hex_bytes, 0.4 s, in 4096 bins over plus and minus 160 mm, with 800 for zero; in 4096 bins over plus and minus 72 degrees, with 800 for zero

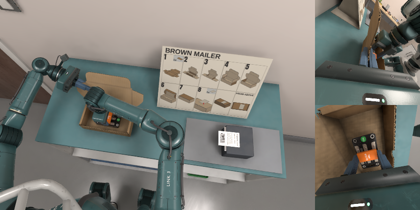R -217 892 310, 0 100 0, -18 0 -98, 54. L -281 811 409, 89 33 -30, -17 -38 -91, 2. Base. Camera 938, 0 93 38, 100 0 0

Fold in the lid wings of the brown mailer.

7FD7FE8248008008005F5800800800800800800FFF800800800
